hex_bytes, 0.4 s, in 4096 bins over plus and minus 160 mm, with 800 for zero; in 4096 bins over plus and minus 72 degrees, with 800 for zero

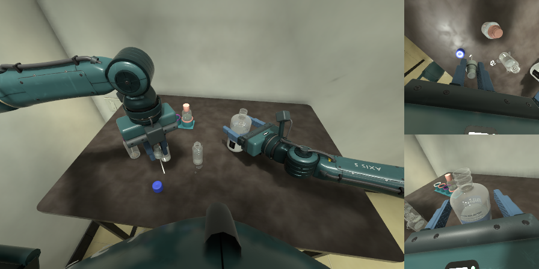R 118 343 388, -53 18 83, 84 0 54, 88. L -113 318 253, 0 100 0, 84 0 54, 22. Base. Head 5 45. Camera 441, 0 71 71, 100 0 0

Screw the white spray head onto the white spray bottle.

7DF7F67278008008003317FB80A7988008007F9FF3800800800800800
